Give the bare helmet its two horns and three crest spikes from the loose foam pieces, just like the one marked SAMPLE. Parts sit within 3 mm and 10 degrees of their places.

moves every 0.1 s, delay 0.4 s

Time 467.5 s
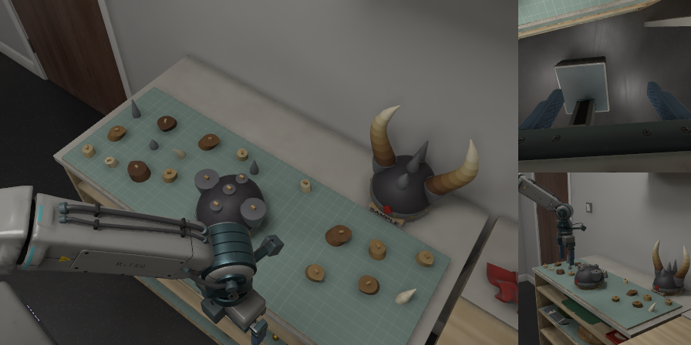C553 R492692315500600500572500431110e415593299

hold
B504500502
B515500506
B530500511
B545501517
B555501521
B561501523
R500500501 B562501522
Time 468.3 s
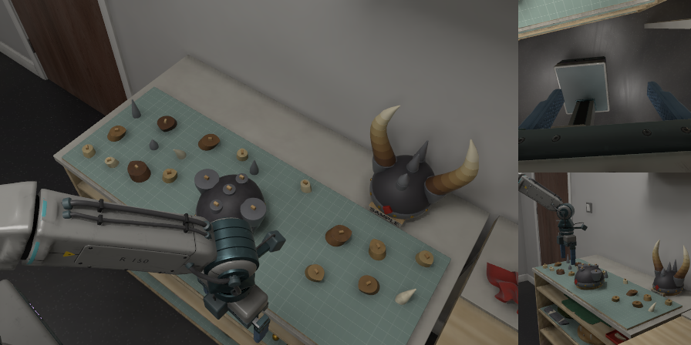C553 R495691320500600500573500432110e419593303

B558501522
B551501519
B540501514
B525500509
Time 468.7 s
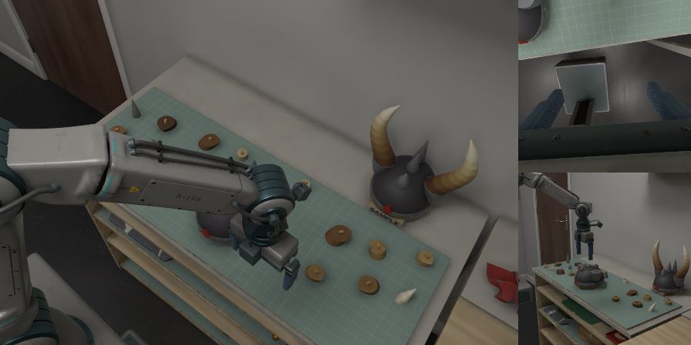C553 R509692346500600500577500437110e433593324

B510500503
hold
R499499498
hold
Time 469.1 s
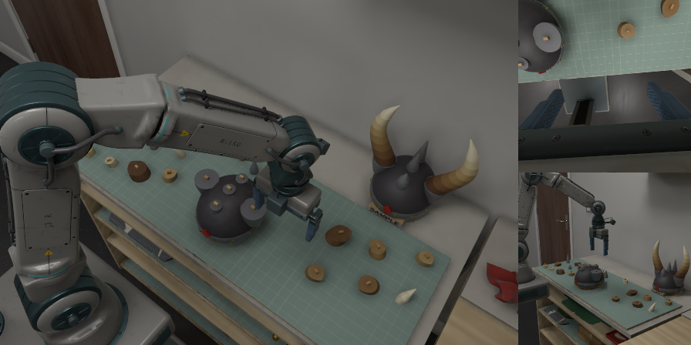C553 R518692365499600499580500440110e443593339

hold
hold
R494504509500499500500
R487509519500498500500
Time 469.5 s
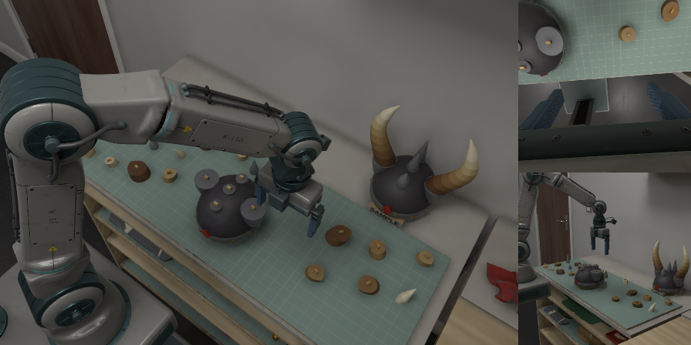C553 R517692364500600500580500440110e443593339

R480514530500497500500
R475518537500496500473
R473521541500495500500
R471523543500495500500
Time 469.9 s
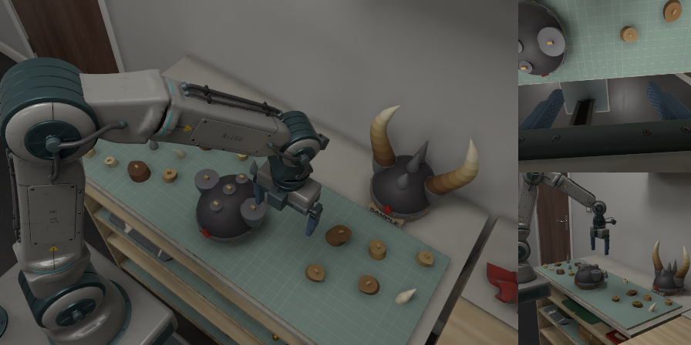C553 R515693368500600500581500441110e443593340

R471523543500495500500
R471523543500496500500
R472523543501496500500
R472523543501495500500
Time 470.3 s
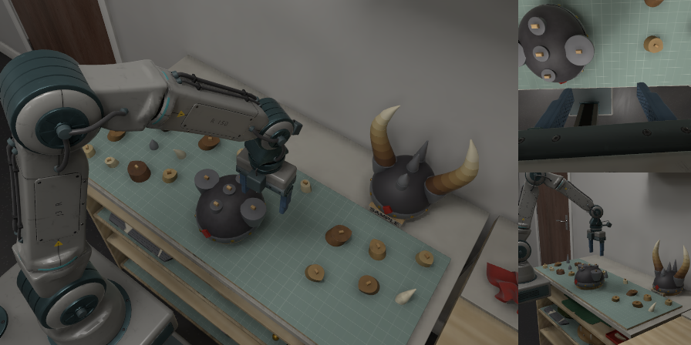C553 R504702384500600499584500446083e442594345

R471523542501495500500
R471523543500495500500
R472523543500495500500
R471523543500495500500
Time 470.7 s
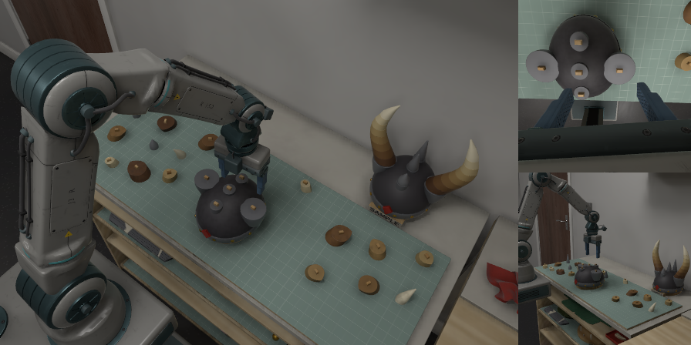C553 R492711402500600499588500452083e444597354

R471521543501496500500
R471521544501496500500
R471520544501496500500
R471520544500495500500
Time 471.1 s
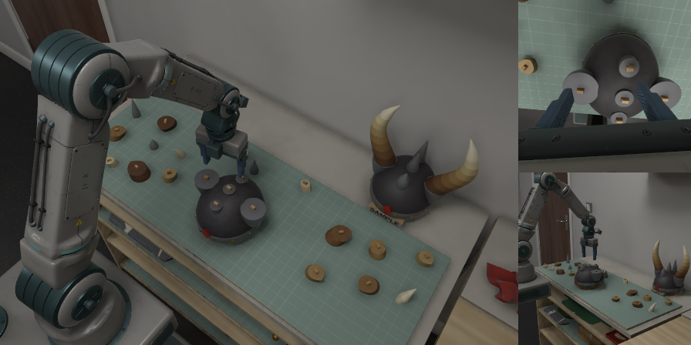C553 R480721420500600499591500458083e444602367

R470518544500495500500
R470518545501495500500
R470517545501495500500
R470516545501496500500
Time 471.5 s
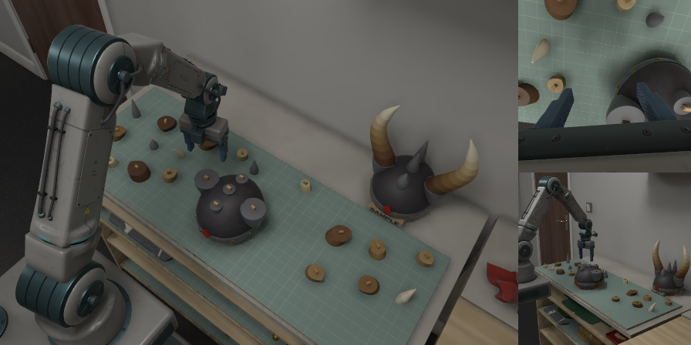C553 R468730438500600499593500464083e442610380

R470515545500496500500
R470514545500495500500
R470513546501495500500
R470513545501495500500
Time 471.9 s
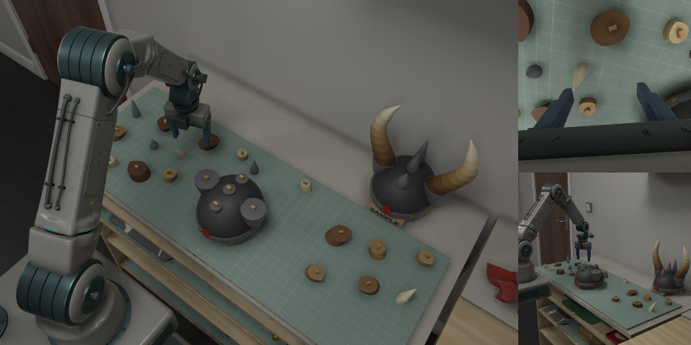C553 R453738459500600500596500471083e438620393

R472512541501495500500
R476512535501496500500
R483510526500497500500
R488509517500497500500
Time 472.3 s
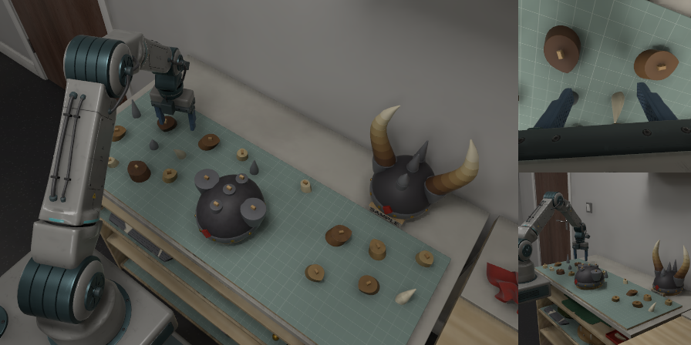C553 R442743476500600500597500477083e433633405

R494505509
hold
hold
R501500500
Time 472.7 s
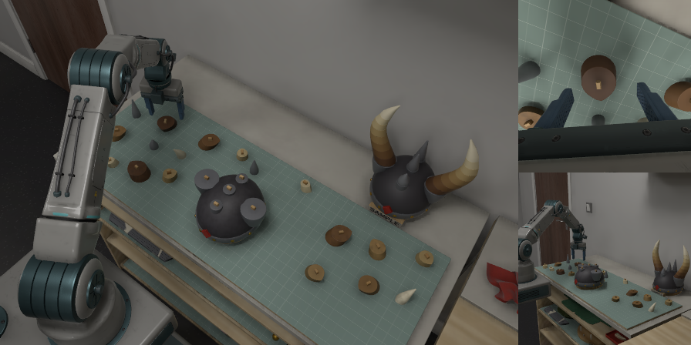C553 R434747487500600499598500482083e429644411

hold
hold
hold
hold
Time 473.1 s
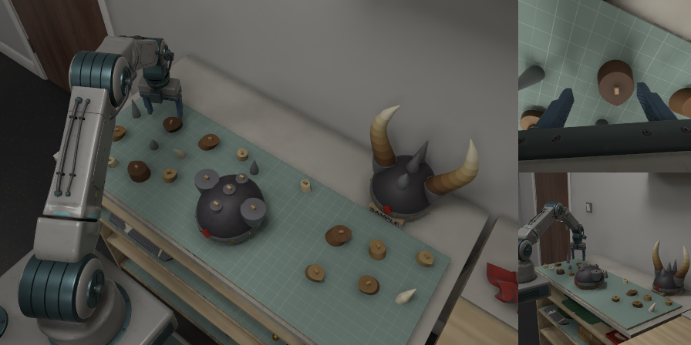C553 R434748488500600500598500483083e429645412

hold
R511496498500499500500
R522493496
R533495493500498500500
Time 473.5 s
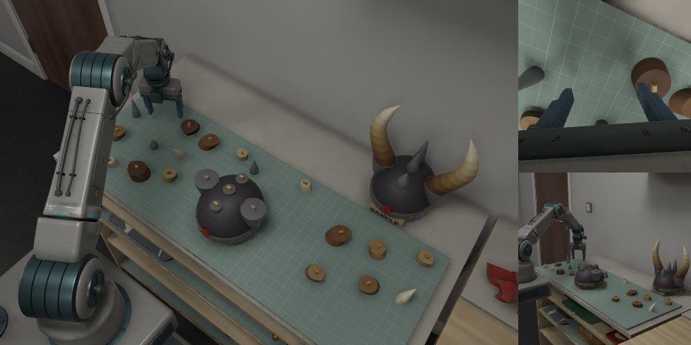C553 R434748488500600500598500483083e429645412

R537500493500497500500
R532505494500497500500
R522506496500498500500
R511504497
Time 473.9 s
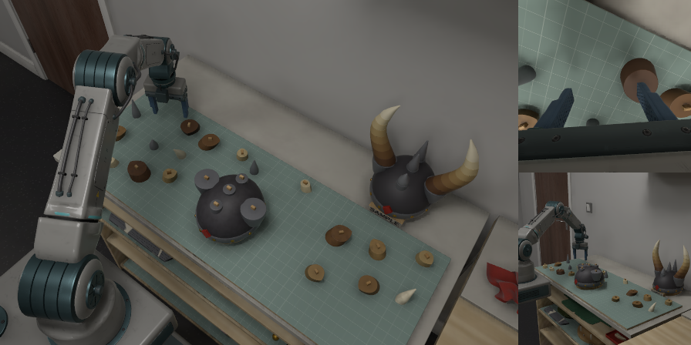C553 R442746487500600500599500484083e433644410

hold
hold
hold
R499511500
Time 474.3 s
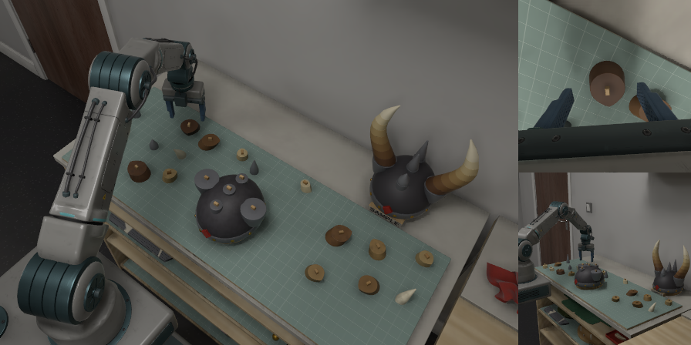C553 R452748485500600500599500487083e439644410

R499522499500500500488
R499524499
R500517499500500500484
R500509500
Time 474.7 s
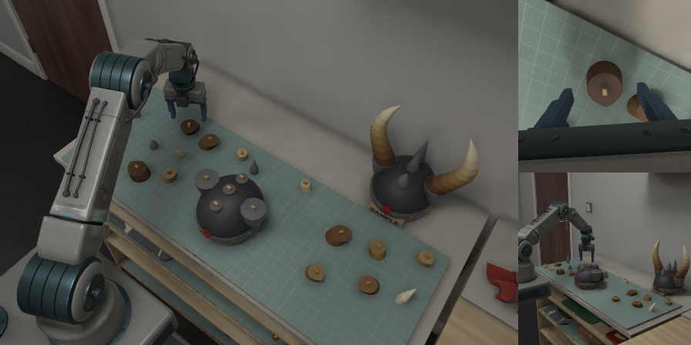C553 R451751485500600500599500487083e439645410

R500506500
hold
hold
R500500500500500500481
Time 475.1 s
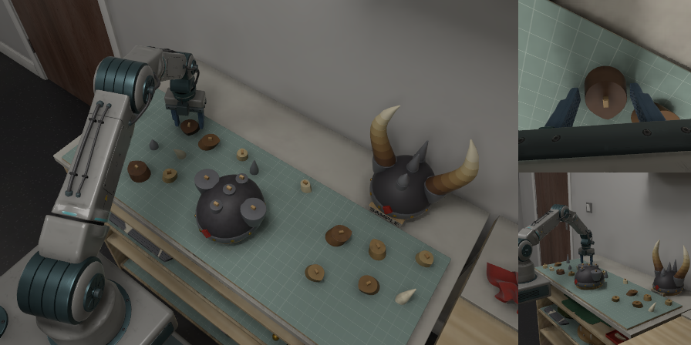C553 R451757485500600500599500487065e439650412

R500500500
hold
hold
hold
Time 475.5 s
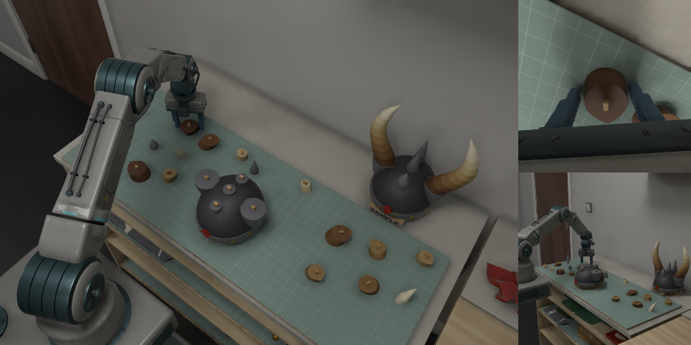C553 R451757485500600500599500487056e439650412

hold
R502490495
R505479489500499501500
R511468479501496500500
R516465470500492500500
R519463463500488500500
R521465460499485500500
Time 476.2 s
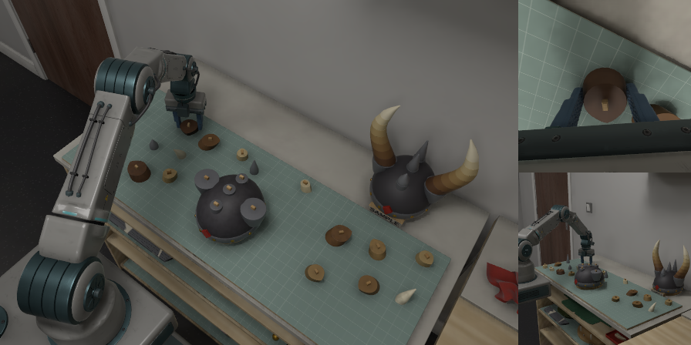C553 R452755484500600500599500487056e440646410

R521466459499484500500
R521467458499484500500
R521467457499484500500
R522468457499484500500
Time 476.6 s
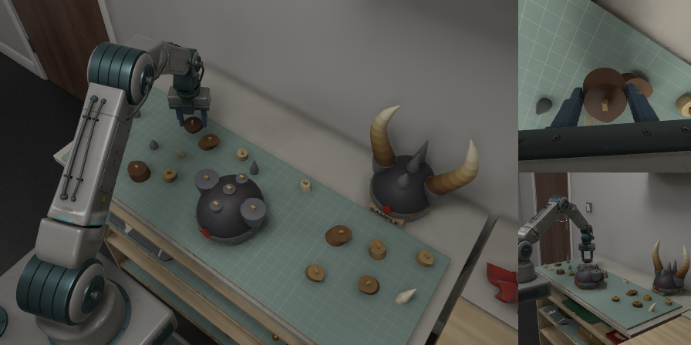C553 R458741471500600501600500501056e444628398

R522469457500484500500
R523471456500484500500
R523474454499484500500
R524479453499484500500
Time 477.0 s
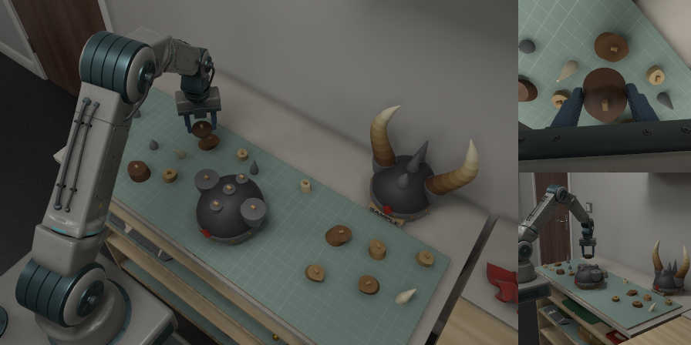C553 R467727453500600500597500524056e449614383

R525486452499485500500
R526491450500485500500
R526498449500484500500
R525503450499484500500
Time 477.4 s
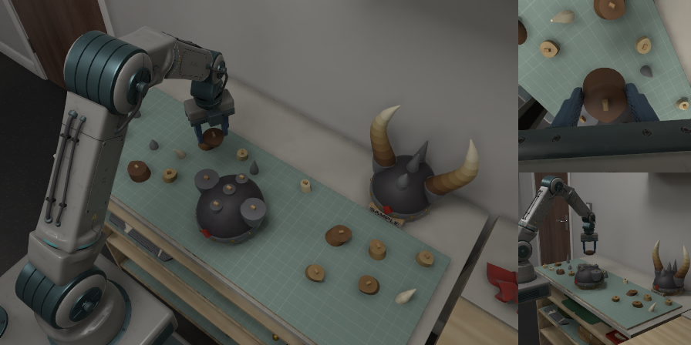C553 R477715435500600500589500546056e450604366

R522508456499484500500
R519511462500485500500
R514513473500487500500
R509513483500491500500
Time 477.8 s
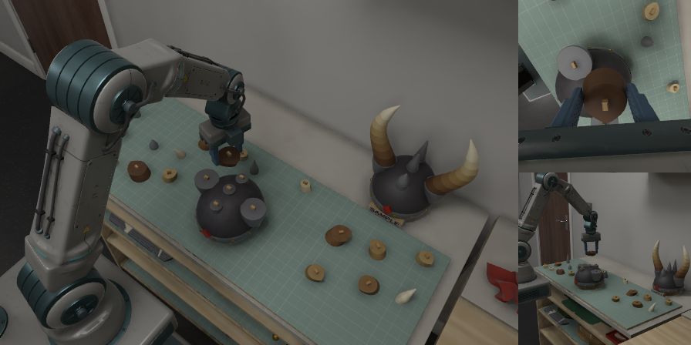C553 R488713414500600501576500565056e451599353

R504508493499495500500
R501503497
hold
hold
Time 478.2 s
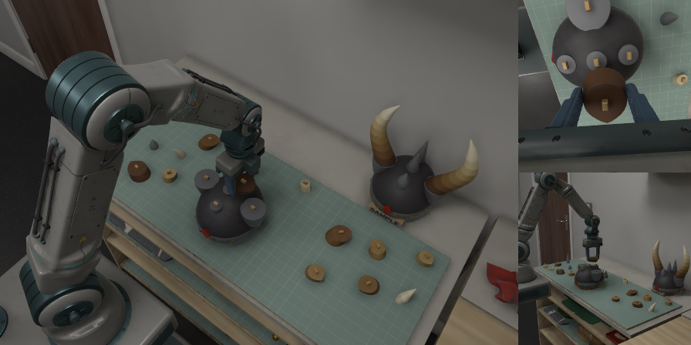C553 R495717400500600501562500579056e455599349

hold
R502501499
R503502498
R504503497
R504503496
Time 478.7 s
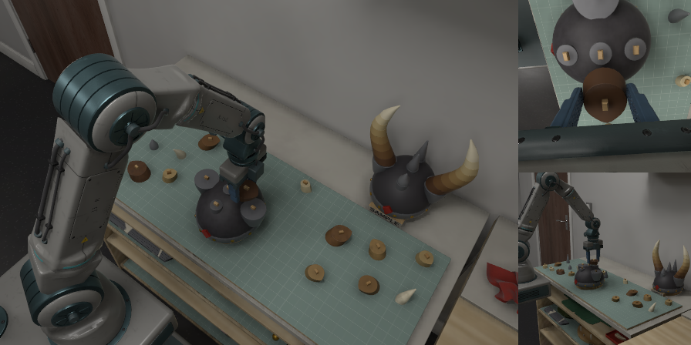C553 R495719399499600500560500580056e455599349

R504503496500500499500
R504503496
R504503497
R504503497
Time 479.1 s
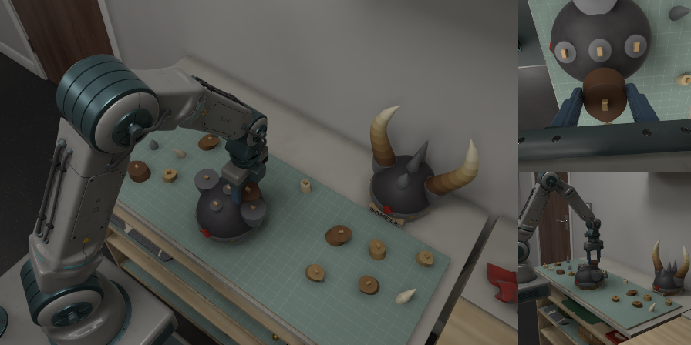C553 R497720398500600500560500580056e456600349

R504504497
R504504497
R503504497
R503504497
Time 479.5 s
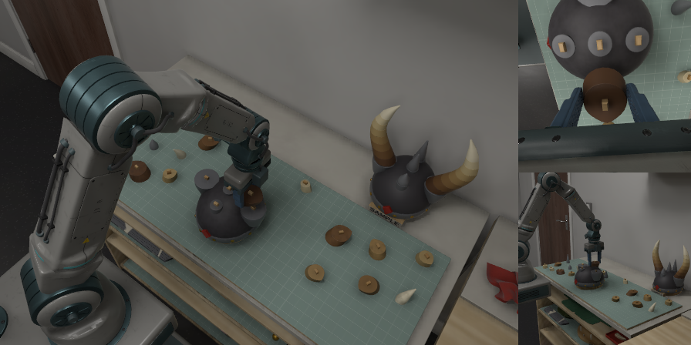C553 R498721397500600500560500580056e457600349

R503504497
R503504498
R503504498
R502505498
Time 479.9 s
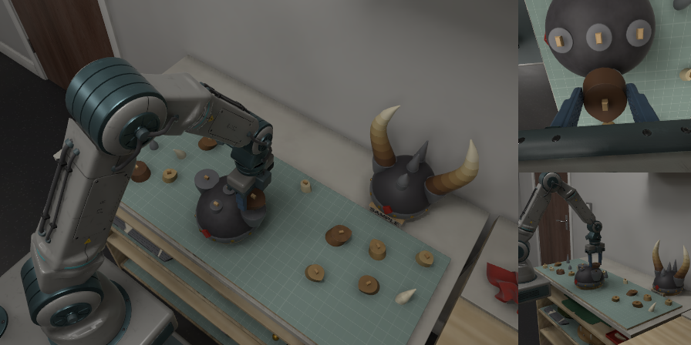C553 R500723395500600500560500580056e459601349

R502505498
R502505499
R501505499
R501504499501500499500
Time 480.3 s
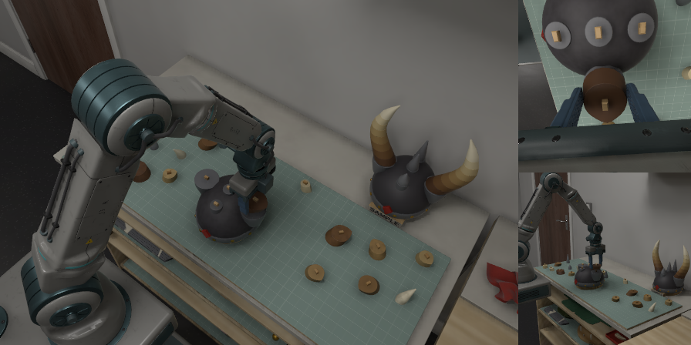C553 R501725394500600500560500580056e460602349

R500505500
R500505500e500502505
R500506500
R500506500
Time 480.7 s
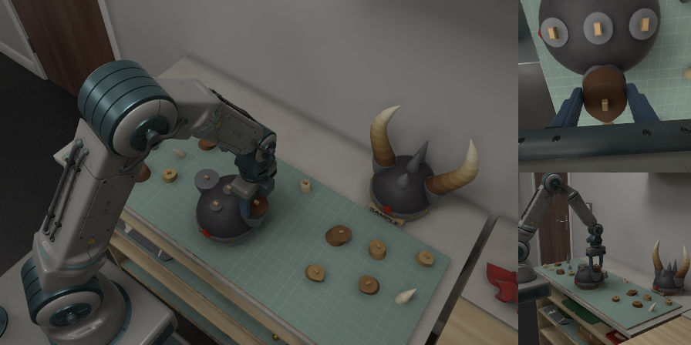C553 R502727394501600500560499580056e461602350

R500506500
R500507500
R500507500
R500500500
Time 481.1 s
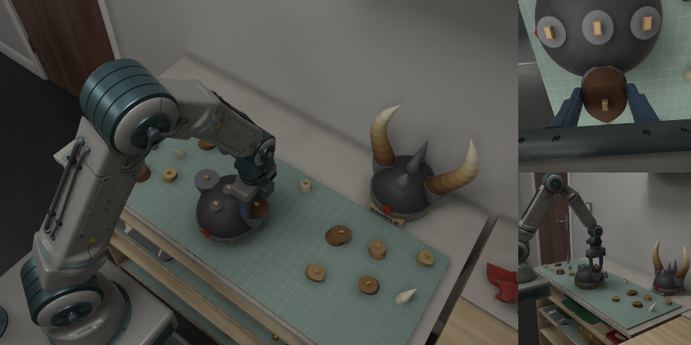C553 R502729394501600501560499580056e462603351

R500500500500500500500
hold
hold
hold
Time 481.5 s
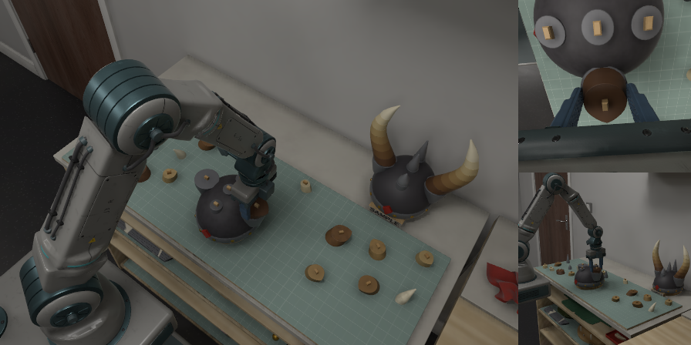C553 R502729394501600501560499580056e462603351

hold
R500500500500500500515
hold
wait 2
R499499500
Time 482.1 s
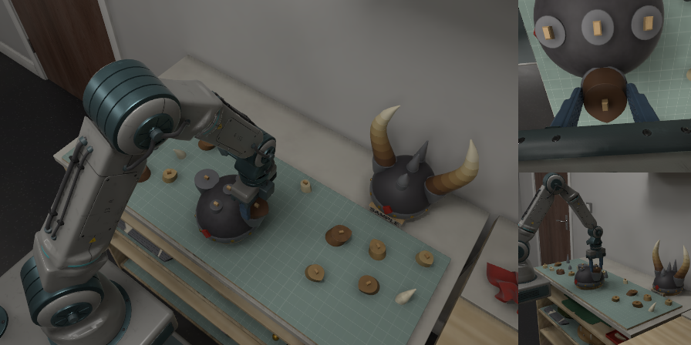C553 R502729394501600501560499580061e462603351

R495493503
R488484507
R476480514500501500500
R463481521
R454487527500502500500
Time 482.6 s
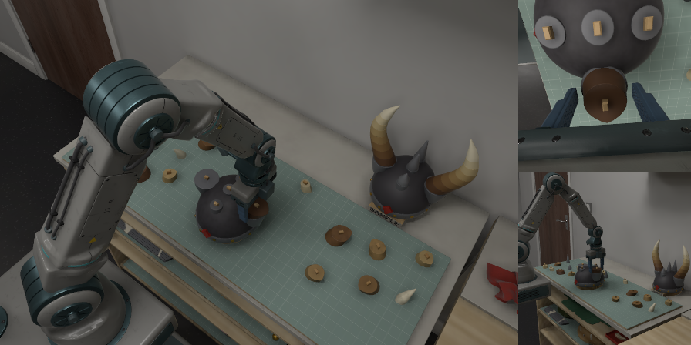C553 R501729394501600501560499580071e461603351

R451493529500502500512
R450500529500502501500
R451505529500502501500
R451512528500503501500
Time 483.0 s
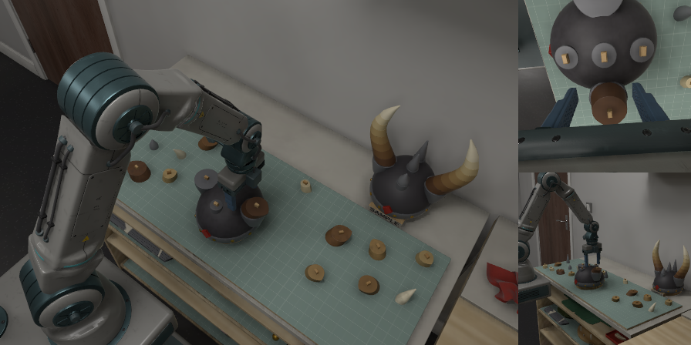C553 R490721401501600501561499580071e452599351

R452517528500503500500
R453521527500503500500
R454523527
R454524527500502501500
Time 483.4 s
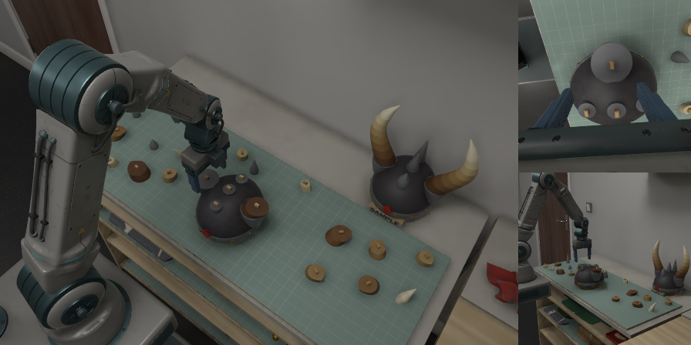C553 R469722413501600500563499577083e445599358

R454523527500503501500
R454522527
R454522527501502500500
R457521525501503500500
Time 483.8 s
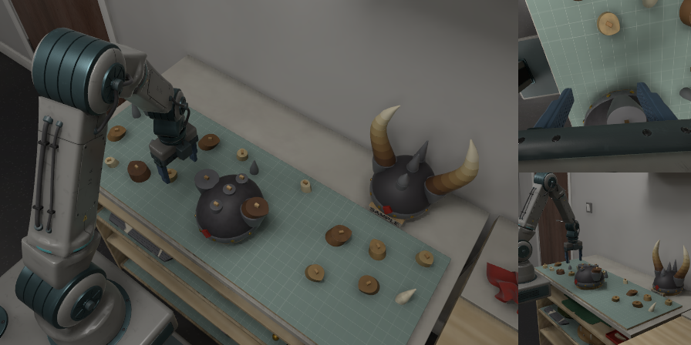C553 R450731424501600500566499575083e441604371

R462520522
R472517516500502501500
R482515510
R491509505500501500500
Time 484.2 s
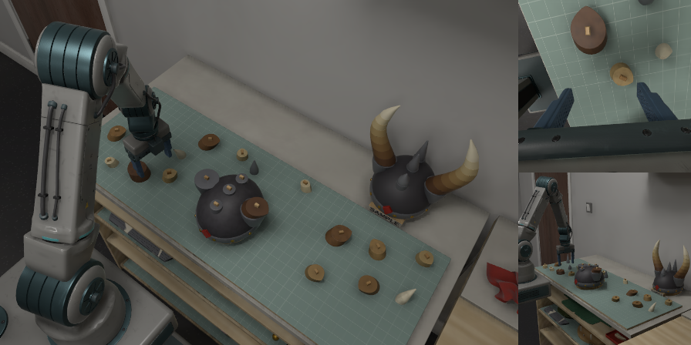C553 R430740435500600500569500572083e433611385

hold
hold
hold
hold
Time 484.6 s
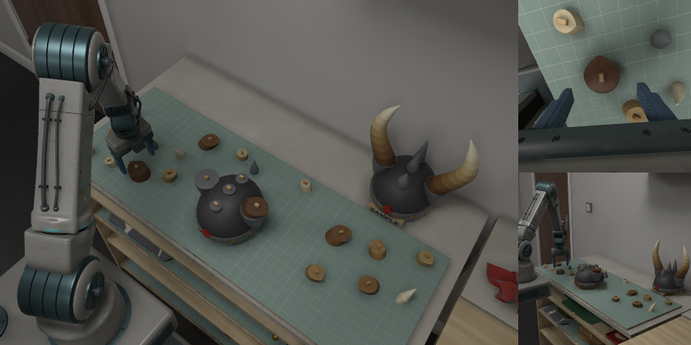C553 R420747441500600500571500571083e428616391

hold
R500512499
R500522498500500500488
R500523499
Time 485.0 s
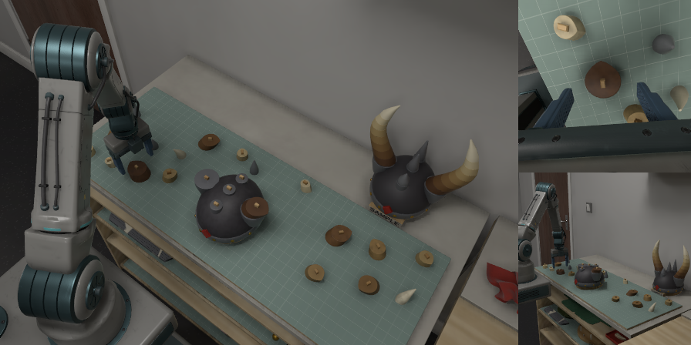C553 R419748441500600500571500570083e428616391

R500516499501500500487
R500510500
R500506500
hold
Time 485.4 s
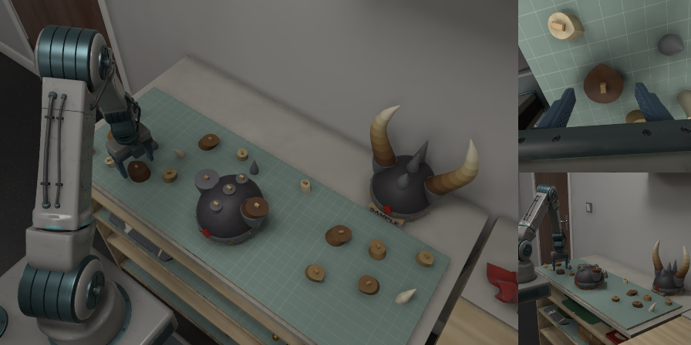C553 R419754441500600500571500570071e428620395

hold
R500500499500500500481
hold
hold
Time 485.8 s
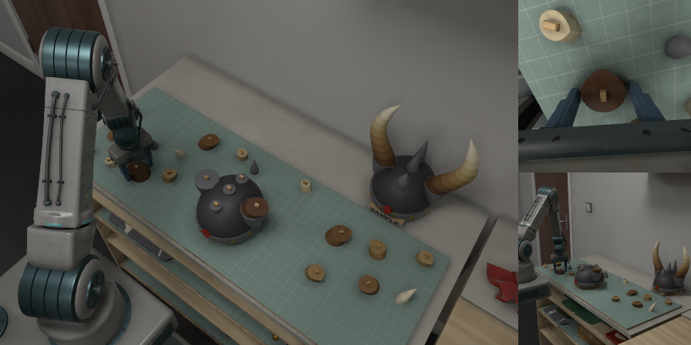C553 R419757441500600501571500570065e428622397

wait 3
R502490499
R504478498
R510466496500499500500
R517460492
